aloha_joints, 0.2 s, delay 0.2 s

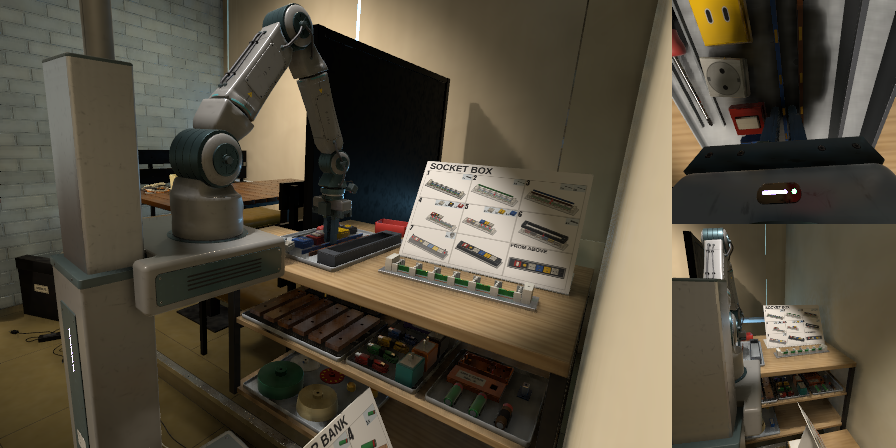R joints -8 33 -10 127 15 21 -17, 455 -1 28, 0 0 -100, 5 -100 0, 12. Torso joints 596. Base. Camera -367 -729 323, 74 64 -22, 66 -75 5
[-0.143, 0.578, -0.170, 2.215, 0.263, 0.367, -0.295, 0.11, 0.596, 0.000, 0.000, 0.000]

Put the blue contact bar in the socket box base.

[-0.142, 0.585, -0.168, 2.211, 0.264, 0.364, -0.295, 0.11, 0.596, 0.000, 0.000, 0.000]
